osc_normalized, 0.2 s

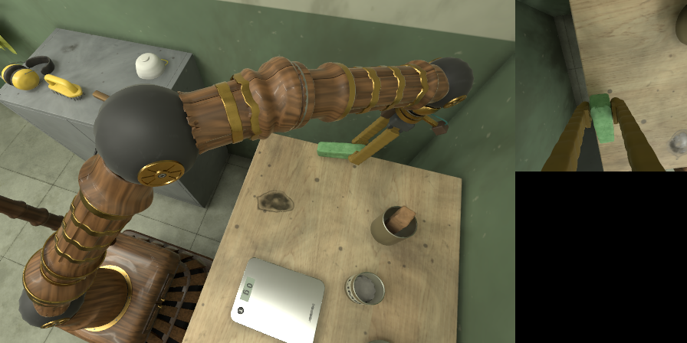R 720 671 65, -27 0 -96, 0 -100 0, 38. Camera 612 200 804, -21 38 -90, 94 32 -8

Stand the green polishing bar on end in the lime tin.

[-0.060, 0.000, 0.081, 0.006, -0.203, 0.000, 1.00]
